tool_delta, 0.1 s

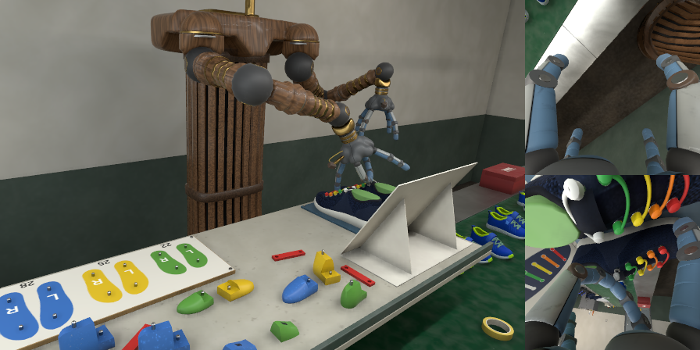R 417 424 1321, 54 84 8, 28 -27 92, 0, tips 0 -7 163, 131 0 168, 0 8 163, -131 0 169. L 560 337 1800, 0 100 0, -79 0 -62, 195, tips 0 110 179, 110 0 179, 0 -110 179, -110 0 179. Base. Camera 557, 1 31 95, 100 -4 0

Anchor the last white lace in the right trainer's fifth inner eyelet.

R503498500t500502499i500500500m500497498r501500501 L500500500 B500500500
